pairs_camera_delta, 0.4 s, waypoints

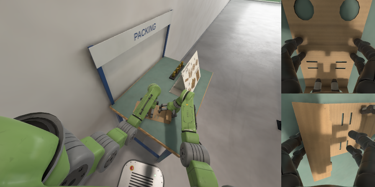R 202 155 802, -32 53 79, -91 -41 -9, 89, tips 18 -55 146, 18 50 147, -18 50 147, -18 -55 146. L 86 140 839, 0 64 77, 27 -74 62, 106, tips 19 61 147, 18 -61 147, -18 -60 147, -18 61 147. Base. Head 14 50. Camera 751, 0 -64 -77

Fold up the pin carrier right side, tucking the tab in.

R: position x=-8 y=-9 z=-5 rotation rx=+0.0 ry=-0.5 rz=+0.3 grip=-16 thumb thumb_x=+0 thumb_y=+11 thumb_z=+1 index index_x=+0 index_y=+0 index_z=+0 middle middle_x=+0 middle_y=+0 middle_z=+0 ring ring_x=+0 ring_y=+13 ring_z=+1 | L: position x=-1 y=+12 z=+9 rotation rx=+0.0 ry=+0.0 rz=-0.2 grip=-3 thumb thumb_x=+0 thumb_y=+0 thumb_z=+0 index index_x=+0 index_y=+3 index_z=+2 middle middle_x=+0 middle_y=+3 middle_z=+1 ring ring_x=+0 ring_y=+2 ring_z=+0 | base forward=+0 left=+0 turn_left=+0.0
